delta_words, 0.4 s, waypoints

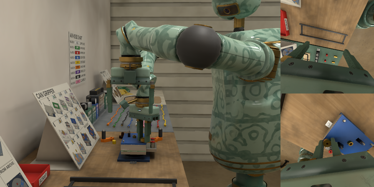R 13 296 1097, -1 100 -1, -72 0 69, 24. L -28 152 891, -1 100 -1, 100 1 -5, 108. Base. Camera 384, 0 12 99, 100 0 0

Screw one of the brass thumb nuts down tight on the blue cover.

R up 1 away 1 cw 28 close 24 L right 0 B500500500
